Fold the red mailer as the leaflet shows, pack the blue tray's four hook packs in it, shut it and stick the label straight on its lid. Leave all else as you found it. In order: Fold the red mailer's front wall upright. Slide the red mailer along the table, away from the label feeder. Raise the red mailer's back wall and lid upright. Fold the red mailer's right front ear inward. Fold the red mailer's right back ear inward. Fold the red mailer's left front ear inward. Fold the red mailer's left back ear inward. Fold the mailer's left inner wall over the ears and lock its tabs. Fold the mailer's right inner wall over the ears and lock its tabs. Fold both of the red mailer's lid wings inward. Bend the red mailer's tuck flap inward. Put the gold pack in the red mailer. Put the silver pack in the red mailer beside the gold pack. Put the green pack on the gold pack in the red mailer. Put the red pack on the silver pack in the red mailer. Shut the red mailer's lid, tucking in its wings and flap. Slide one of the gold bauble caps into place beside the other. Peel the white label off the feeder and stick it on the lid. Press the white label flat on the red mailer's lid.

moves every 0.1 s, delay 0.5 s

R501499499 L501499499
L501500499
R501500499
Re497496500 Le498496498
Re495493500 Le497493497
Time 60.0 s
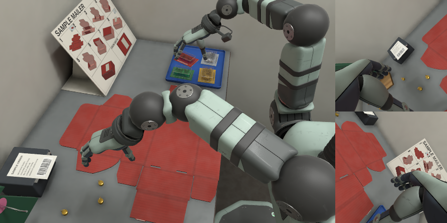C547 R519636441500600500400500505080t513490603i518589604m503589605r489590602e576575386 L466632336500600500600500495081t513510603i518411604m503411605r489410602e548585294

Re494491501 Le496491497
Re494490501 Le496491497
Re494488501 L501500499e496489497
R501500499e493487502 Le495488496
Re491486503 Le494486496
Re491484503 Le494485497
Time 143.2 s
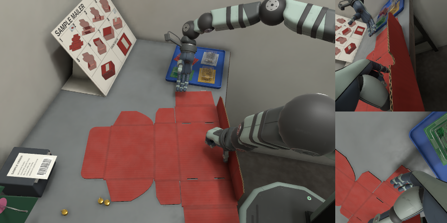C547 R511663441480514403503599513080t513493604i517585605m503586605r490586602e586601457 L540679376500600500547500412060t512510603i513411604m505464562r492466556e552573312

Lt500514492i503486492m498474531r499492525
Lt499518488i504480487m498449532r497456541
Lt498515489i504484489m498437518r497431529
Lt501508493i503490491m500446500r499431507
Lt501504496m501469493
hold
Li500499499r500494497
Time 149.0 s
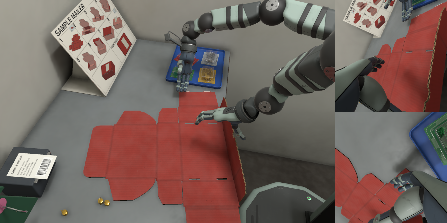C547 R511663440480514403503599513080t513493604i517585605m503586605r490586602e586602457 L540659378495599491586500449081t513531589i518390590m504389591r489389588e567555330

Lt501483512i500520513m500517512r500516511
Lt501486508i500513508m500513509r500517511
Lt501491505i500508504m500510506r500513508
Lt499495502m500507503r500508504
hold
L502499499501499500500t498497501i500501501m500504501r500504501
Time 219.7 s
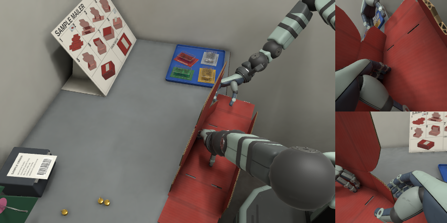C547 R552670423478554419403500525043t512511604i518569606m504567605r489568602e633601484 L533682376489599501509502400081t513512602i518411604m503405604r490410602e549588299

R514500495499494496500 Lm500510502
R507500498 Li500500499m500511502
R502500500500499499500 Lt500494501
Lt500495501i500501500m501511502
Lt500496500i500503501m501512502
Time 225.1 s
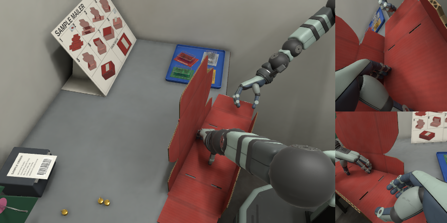C547 R574671416482557420404508527039t513513604i517565606m504565605r489566602e658610483 L533682377489599500510502400081t513508603i518412604m503411605r490410602e549588299

R484500465
R486500473499500500500e463508486 Lm500506501
R488500489 Le498501504
R490499502500499500500e496493498 Lm500505502
R490499506500498500500
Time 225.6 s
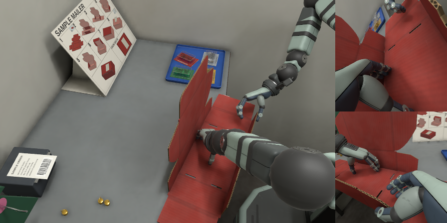C547 R569672401480559422405508531039t513513604i517565606m504565605r489566602e623605481 L533682377489599501510502400081t513508603i518412604m504412605r490410602e549588299

R492502507500498499500
R491501507
R490499507500499499500 Lm500505501
R491499506
R491499506500499499500t500504501 Lm500504501
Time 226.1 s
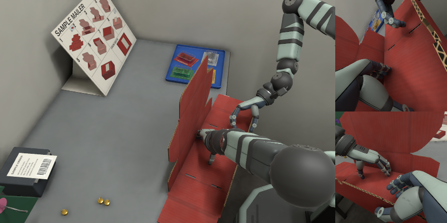C547 R562672393480558421405509530040t513512604i517565606m504565605r489566602e612604478 L533682377489599500510502400081t513508603i518412604m504411605r490410602e549587300

R491499507500499499500
R490500507499499499500t500506500
R490500507499499499500t499508500
R491500506500499499500t499509499 Lt502498500
Rt499509499 Lm501503501
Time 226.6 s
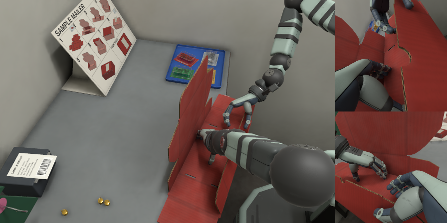C547 R558672397483558420404510528043t513510604i517565606m504565605r489566602e612600477 L533682377489599501510502400081t513508603i518412604m503411606r490410602e549587300

Rt499509499
Rt499509499 Lt502499500
hold
Rt498509498
hold
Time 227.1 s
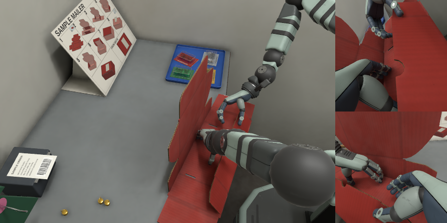C547 R553672400486557419404513525042t513510605i517565606m504565605r489566602e612597477 L533682376489599501510502400081t513507603i518412604m503411605r490410602e549587300

hold
Rt498508499
hold
Rt498507499
hold
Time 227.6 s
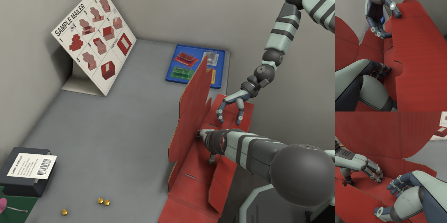C547 R553672400486557419404513525040t513513605i517565606m504565605r489566602e612597477 L533682376489599500510502400081t513507603i518412604m503410605r490410602e549587300

R499500501
hold
Rt498506499
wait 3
Rt498506500
Lm502504500
hold
Rt498506499
hold
Rt498505499 Lm502503501
hold
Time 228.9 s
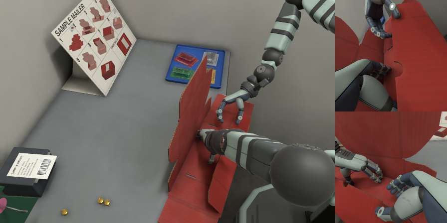C547 R553672400486557419404513525039t513514605i517565606m504565605r489566602e612597477 L533682376489599500510501400081t513507603i518412604m503410605r490410602e549587300

Li499499499
Lm501503502
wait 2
Li500497499
Li500496498
hold
Li501498499
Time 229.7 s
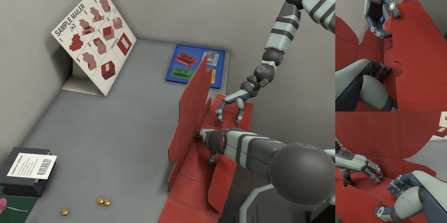C547 R553672400486557419404513525039t513513605i517565606m504565605r489566602e612597477 L532682376489599500510501401081t513507603i517413605m504410605r490410602e549587300

Li501499500
hold
hold
hold
hold
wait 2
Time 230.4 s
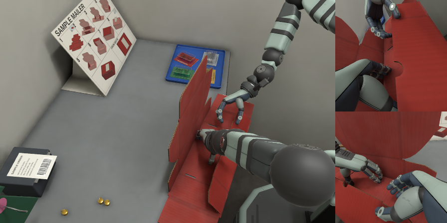C547 R553672400486557419404513525039t512513605i517565606m504565605r489566602e612597477 L532682376489599500510502401081t513507603i518413605m503410605r490410602e549587300

Rt498504499
hold
hold
Lm501503501
hold
Rt499505500
hold
Lm501503500
Lt501499500
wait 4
Lm501504502
hold
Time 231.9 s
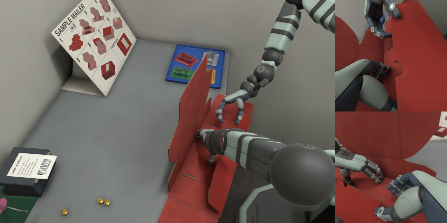C547 R553672400486557419404513525039t513513605i517565606m504565605r489566602e612597477 L533682376489599500510501401081t513507603i518411604m503410605r490410602e549587300

Rt498505499
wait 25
Rt498504500
hold
hold
hold
hold
R504502498506501500500m500501500 L502506497499500499500
R508503496512502499500i500501500 L502506496500500499500
R510504495514502498500 L502505496501500499500m501504501
R510505495514502498500t498502500r500501500
R510504495514503498500t498501500 L502504497501500500500m501503500
